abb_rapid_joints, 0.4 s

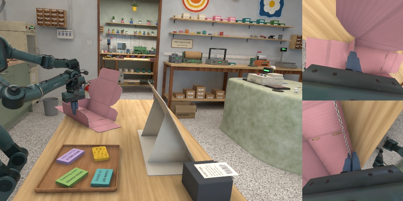R joints 49 29 -47 88 55 -100 105, 513 -173 853, 6 9 -99, -90 -43 -9, 2. L joints 72 19 -77 81 62 -82 87, 559 41 896, 27 -10 -96, 42 -88 21, 0. Torso joints 387. Base. Camera 523 -1438 1244, 31 92 -24, 95 -31 5
T_ROB_R: MoveAbsJ [49.1,29.3,-47.0,88.4,54.7,-99.6,104.9], vmax, fine, tool0;
T_ROB_R: g_MoveTo 2.5;
T_ROB_L: MoveAbsJ [72.4,18.7,-76.6,81.1,61.9,-81.8,86.6], vmax, fine, tool0;
T_ROB_L: g_MoveTo 0.0;
Set_torso [387.2];
Set_base [0.0,0.0,0.0];

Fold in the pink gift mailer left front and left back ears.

T_ROB_R: MoveAbsJ [48.8,28.8,-47.5,87.0,54.7,-99.4,104.6], vmax, fine, tool0;
T_ROB_R: g_MoveTo 0.0;
T_ROB_L: MoveAbsJ [70.6,18.7,-77.5,84.1,60.1,-81.9,89.8], vmax, fine, tool0;
T_ROB_L: g_MoveTo 0.4;
Set_torso [386.2];
Set_base [0.1,-0.1,0.0];
